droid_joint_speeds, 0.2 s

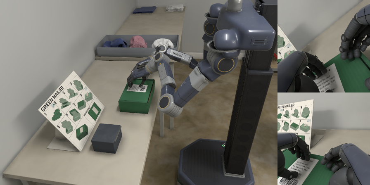R joints 39 15 -34 97 60 -67 1, 507 -89 103, 1 76 -65, 98 13 17, 52, tips 15 13 124, 21 80 126, 4 81 125, -12 78 121, -28 83 109. L joints 12 47 -74 97 -1 -89 68, 515 -11 96, 22 1 -97, -97 -4 -22, 37, tips 15 -25 123, 21 -77 125, 4 -78 125, -13 -78 122, -28 -80 109. Torso joints 545. Base. Camera 205 1098 812, 22 -80 -56, -97 -21 -8

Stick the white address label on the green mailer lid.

[0.00, -0.01, 0.00, 0.01, 0.00, 0.00, 0.00, 0.46, 0.000, 0.000, 0.000, 0.000, 0.000, 0.000, 0.000, 0.000, 0.000, 0.000, 0.000, 0.000, 0.000, 0.000, 0.000, 0.05, -0.03, -0.13, 0.16, -0.04, -0.12, 0.09, 0.47, 0.004, 0.020, 0.001, 0.000, 0.000, 0.000, 0.000, 0.000, 0.000, 0.000, 0.000, 0.000, 0.000, 0.000, 0.000, 0.001, 0.000, 0.000, 0.00]
